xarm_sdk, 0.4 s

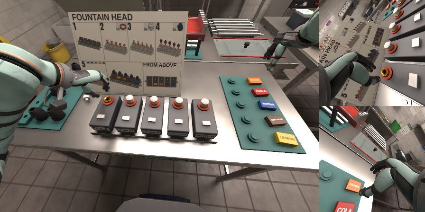R 678 -371 116, 0 0 -100, 96 -26 0, 59, tips 13 3 105, 18 75 105, 4 75 105. L 492 237 104, 18 6 -98, -80 59 -11, 22, tips 13 -22 104, 18 -57 106, 4 -57 105. Base. Head 5 37. Camera 226 7 405, 59 7 -81, 9 -100 -3
right.set_servo_cartesian([678.2, -370.6, 115.7, 179.9, 0.1, 74.7])
right.set_gripper_position(624)
right.move_thumb(12.7, 3.3, 104.8)
right.move_index(18.1, 75.1, 105.5)
right.move_middle(3.8, 75.0, 105.3)
left.set_servo_cartesian([492.2, 237.4, 104.5, -173.5, 8.8, -125.1])
left.set_gripper_position(232)
left.move_thumb(12.6, -22.2, 104.2)
left.move_index(17.6, -56.7, 105.6)
left.move_middle(3.7, -56.9, 105.3)
base.move(0.0, 0.0, 0.0)
head.move(5.2, 37.1)

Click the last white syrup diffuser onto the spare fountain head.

right.set_servo_cartesian([678.1, -370.4, 115.9, 179.9, 0.2, 74.6])
right.set_gripper_position(625)
right.move_thumb(12.8, 3.0, 104.7)
right.move_index(18.0, 75.3, 105.5)
right.move_middle(3.8, 74.9, 105.3)
left.set_servo_cartesian([508.8, 284.2, 99.0, -176.1, 4.8, -98.3])
left.set_gripper_position(436)
left.move_thumb(12.6, -12.2, 104.2)
left.move_index(18.1, -66.3, 105.5)
left.move_middle(3.8, -66.6, 105.4)
base.move(0.1, -0.2, 0.0)
